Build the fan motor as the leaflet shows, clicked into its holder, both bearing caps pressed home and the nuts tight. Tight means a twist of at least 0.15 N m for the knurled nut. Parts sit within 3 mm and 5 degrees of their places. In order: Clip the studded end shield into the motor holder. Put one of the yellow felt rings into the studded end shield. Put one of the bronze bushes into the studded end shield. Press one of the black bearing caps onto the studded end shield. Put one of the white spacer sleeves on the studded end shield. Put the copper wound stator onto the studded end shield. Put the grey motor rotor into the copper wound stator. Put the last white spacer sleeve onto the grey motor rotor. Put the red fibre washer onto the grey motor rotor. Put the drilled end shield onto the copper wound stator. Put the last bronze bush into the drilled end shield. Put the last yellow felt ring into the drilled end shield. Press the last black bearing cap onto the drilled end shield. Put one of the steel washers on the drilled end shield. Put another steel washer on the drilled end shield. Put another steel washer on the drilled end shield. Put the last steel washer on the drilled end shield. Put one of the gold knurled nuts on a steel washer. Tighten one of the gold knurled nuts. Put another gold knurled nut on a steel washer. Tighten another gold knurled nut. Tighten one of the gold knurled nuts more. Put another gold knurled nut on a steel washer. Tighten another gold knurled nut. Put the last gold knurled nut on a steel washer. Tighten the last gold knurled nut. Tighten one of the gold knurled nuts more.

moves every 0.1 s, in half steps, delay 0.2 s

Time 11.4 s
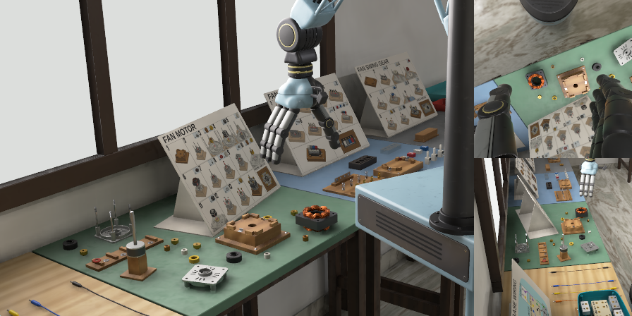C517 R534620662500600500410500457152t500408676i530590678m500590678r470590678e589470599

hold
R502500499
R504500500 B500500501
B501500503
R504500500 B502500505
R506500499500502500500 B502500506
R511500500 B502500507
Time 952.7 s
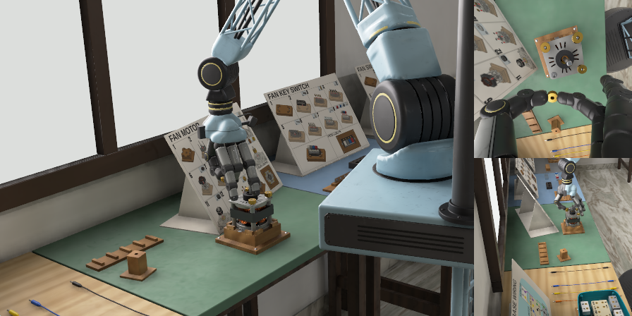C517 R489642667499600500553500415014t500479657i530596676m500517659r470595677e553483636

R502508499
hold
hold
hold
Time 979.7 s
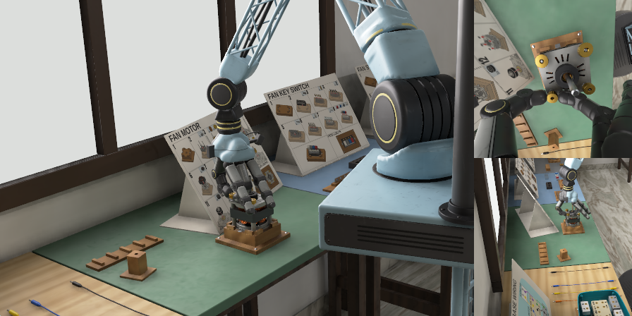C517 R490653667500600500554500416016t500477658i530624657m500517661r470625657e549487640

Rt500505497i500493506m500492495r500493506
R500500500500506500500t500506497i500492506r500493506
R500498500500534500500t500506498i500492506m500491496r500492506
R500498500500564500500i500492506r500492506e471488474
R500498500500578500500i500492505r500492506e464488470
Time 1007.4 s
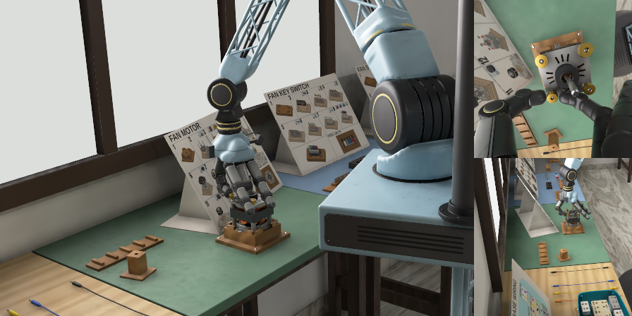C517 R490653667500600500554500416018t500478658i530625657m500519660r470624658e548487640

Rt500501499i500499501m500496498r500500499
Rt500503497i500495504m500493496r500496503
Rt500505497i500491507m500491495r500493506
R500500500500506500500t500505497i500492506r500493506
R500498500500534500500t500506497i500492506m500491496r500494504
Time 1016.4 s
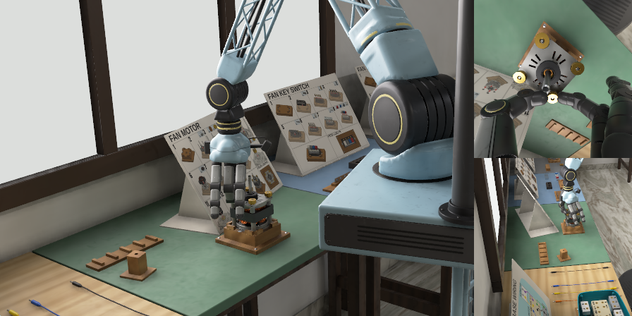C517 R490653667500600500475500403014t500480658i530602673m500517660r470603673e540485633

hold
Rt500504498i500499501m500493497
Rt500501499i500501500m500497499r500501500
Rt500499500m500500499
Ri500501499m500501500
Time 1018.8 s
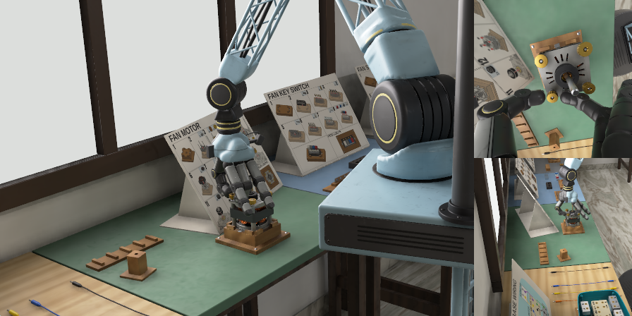C517 R490653667500600500552500415025t500475658i530623658m500523660r470619662e548488640

Rm500495500
Rt500504500m500495500
Rt500499500m500499500
Rt500501499i500500499m500496498r500499500
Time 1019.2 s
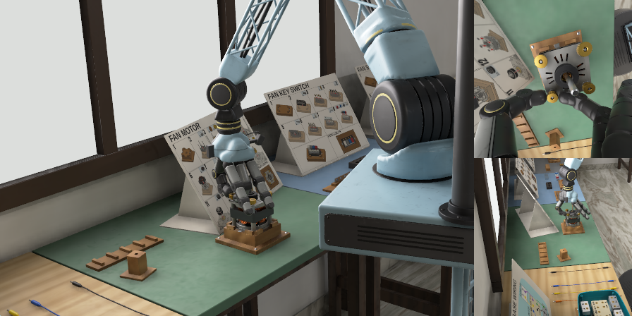C517 R490653667500600500552500415017t500478658i530623659m500518661r470624658e548488640

Rt500503498i500497503m500492496r500496504
Rt500505497i500493506m500490495r500492506
R500500500501504502500i500492506r500492506
R500500500501532502500t500506498i500492506m500491496r500492506
R500500500500562500500t500506498i500494505r500492505
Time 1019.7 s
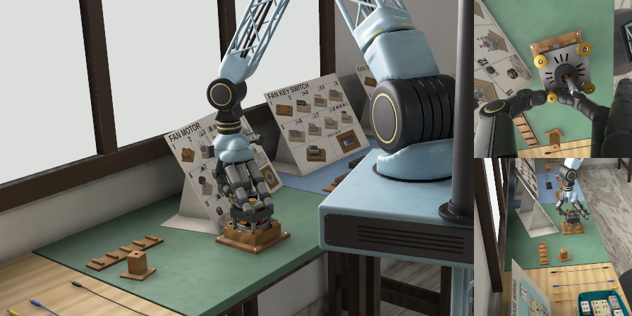C517 R490653667500600500552500414015t500478657i530618663m500517660r470617664e548487640

R499500498499574498500i500493504r500492505
R500500500500576500500i500496503m500491496r500492505
R500500500500578500500r500492505
R500498500500572500500
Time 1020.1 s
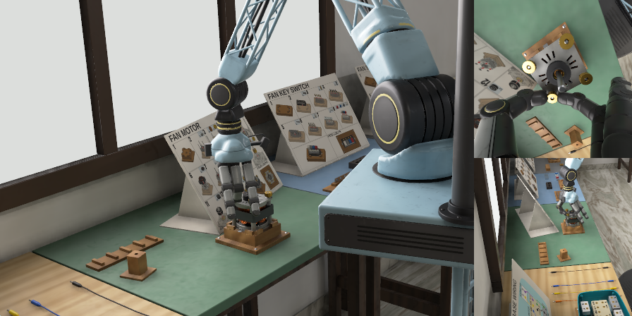C517 R490653667500600500510500400014t500479657i530607671m500517660r470607670e543485635

R500498500500544500500
hold
R500500500
hold
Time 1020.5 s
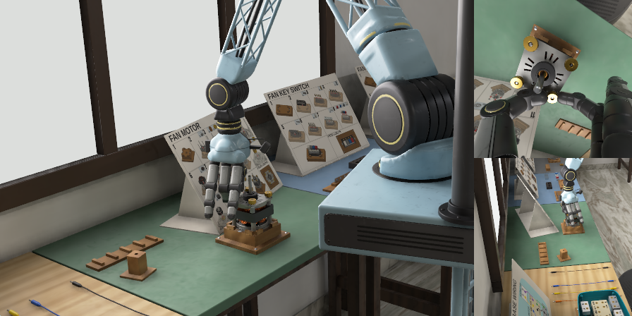C517 R490653667499600500468500405014t500479658i530607671m500517660r470600675e539484632

Rt500504498m500493497
Rt500501499m500497499
Rt500499500m500501500
hold
Rt500499500m500501500
Rt500499500
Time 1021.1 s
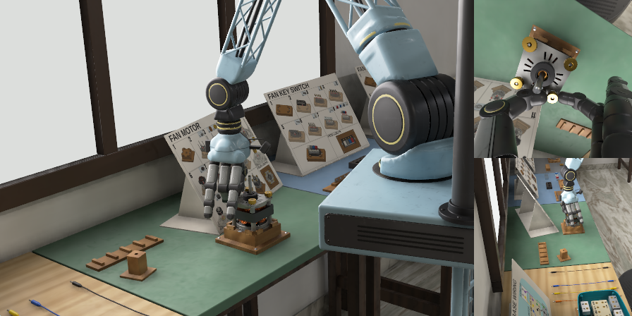C517 R490653667500600500469500405018t500477658i530608671m500519660r470600675e539484632

Rt500497500m500503500
Rt500495500m500504500
Rt500496500i500501499r500502499
Rt500499500i500508494r500513492
R500500500500496500500i500511492r500518488
R500500500500468500500i500511492r500517488
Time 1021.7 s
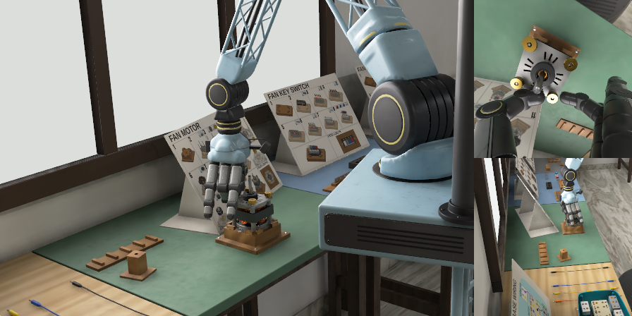C517 R490653667500600500469500405025t500474658i530607671m500522660r470604673e539485632

R500500500500438500500i500506495r500511491
R503500501500426500500i500505495r500507494
R502500499500424500500i500507494r500505496
R500500500500424500500i500508493
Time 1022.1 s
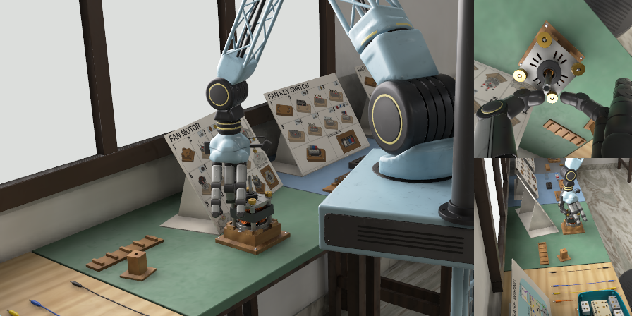C517 R490653667500600500506500400025t500474658i530617664m500523660r470621660e543486636

R500500500500428500500i500505496r500501499
R500500500500456500500
Rr500502498
hold
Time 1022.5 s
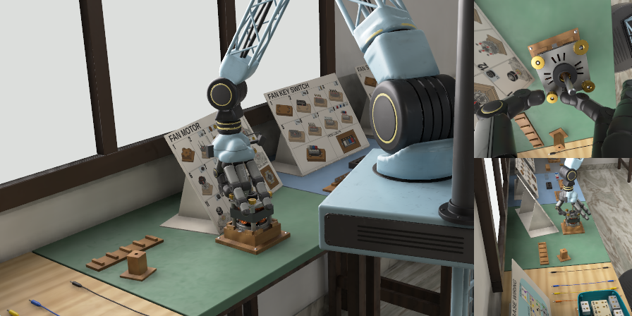C517 R490653667500600500552500415025t500474658i530625657m500523660r470622659e549488640

R500500500500500500500
hold
hold
Rt500502500m500498499r500502498
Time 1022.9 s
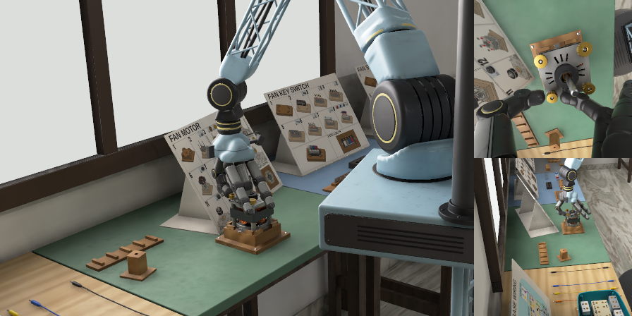C517 R490653667500600500553500415025t500474658i530625657m500523660r470623659e549488641

Rt500505500m500494499
Rm500495500
Rt500504500m500495500
Rt500499500m500499500
Rt500501499i500499501m500496498r500502498
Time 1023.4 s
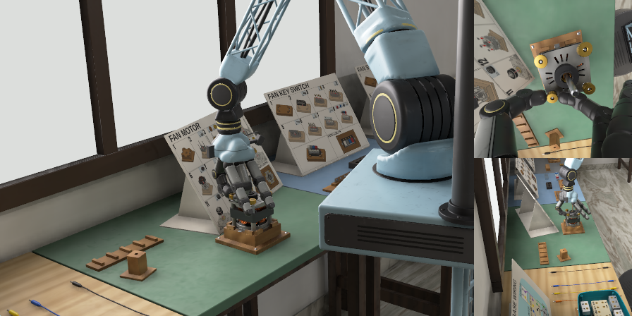C517 R490653667500600500552500415018t500477658i530625657m500518660r470622660e549488641

Rt500503498i500495504m500493496r500498502
Rt500505497i500491507m500491495r500494505
R500500500500506500500m500492496r500492506
R500500500500532500500t500506497i500492506m500491496r500492506
R500498500500562500500t500506498i500492505r500494504
R500498500500576500500i500492505r500498501
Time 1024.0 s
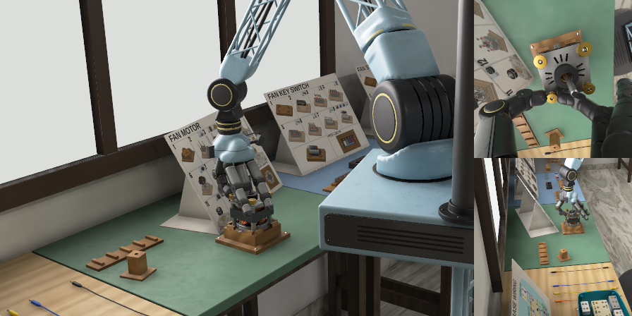C517 R490653667500600500549500413015t500478657i530616664m500517659r470613667e548487640

R500498500500578500500i500492505e464488468
R500498500500576500500i500492505r500502498
R500498500500570500500i500492505
R503500501500544500500i500491504
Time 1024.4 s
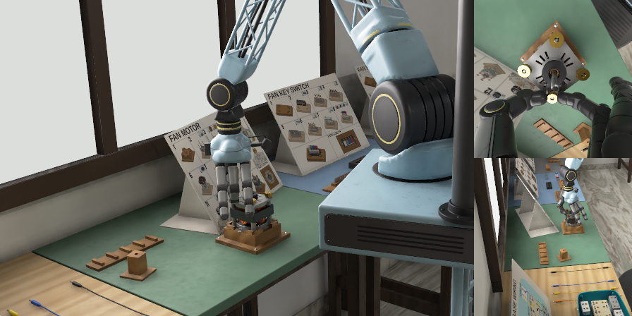C517 R490653667500600500495500400015t500479657i530606670m500517659r470604673e541485634

hold
R500498500i500495502
hold
Rt500504498m500493497r500505497
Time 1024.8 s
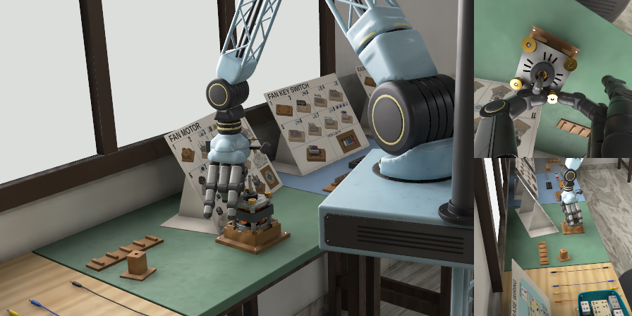C517 R490653667500600500468500405015t500479657i530596675m500517660r470602674e539485632

Rt500501499i500501500m500497499r500502499
R500500500500500500500t500499500m500500499r500501500
Rm500501500
Rt500499500r500499500
